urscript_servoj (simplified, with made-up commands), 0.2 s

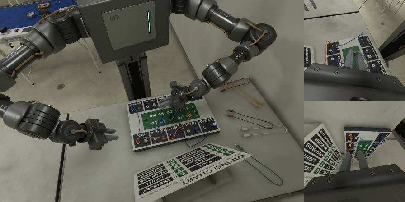R joints 89 54 -97 112 -56 19 52, 459 -224 216, -9 56 -82, -99 -16 0, 22. L joints 76 35 -98 114 -38 15 -139, 376 26 184, -32 -72 -61, -83 52 -18, 11. Torso joints 794. Base. Camera 774 -129 831, -55 15 -82, 36 93 -6
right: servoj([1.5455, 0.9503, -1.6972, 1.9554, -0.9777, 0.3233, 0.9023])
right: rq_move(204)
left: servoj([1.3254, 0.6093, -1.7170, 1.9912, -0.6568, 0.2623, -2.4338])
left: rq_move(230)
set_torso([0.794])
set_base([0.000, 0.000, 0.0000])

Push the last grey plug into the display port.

right: servoj([1.6208, 1.0325, -1.7148, 1.9399, -1.0972, 0.2675, 0.9615])
left: servoj([1.3807, 0.6496, -1.7818, 2.0394, -0.7768, 0.3140, -2.4501])
left: rq_move(255)
set_torso([0.796])
set_base([0.000, 0.000, 0.0002])
